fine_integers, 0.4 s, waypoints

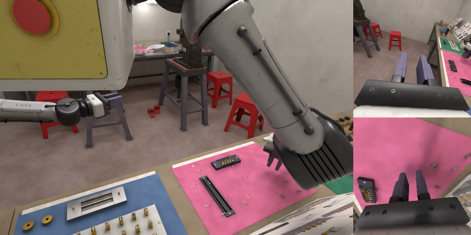R 160 -620 52, 0 0 -100, -72 -70 0, 18. L 371 -43 221, 55 -83 0, -83 -55 0, 24. Base. Camera -339 -189 554, 86 -11 -51, -10 -99 3
15955,-61984,5211,-28916,12175,39,1825,37147,-4310,22102,16268,-8724,16295,2354,0,0,0

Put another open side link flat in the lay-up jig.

12785,-66414,4128,-26193,17269,7,1825,37137,-4303,22098,16270,-8722,16297,2354,0,1,3
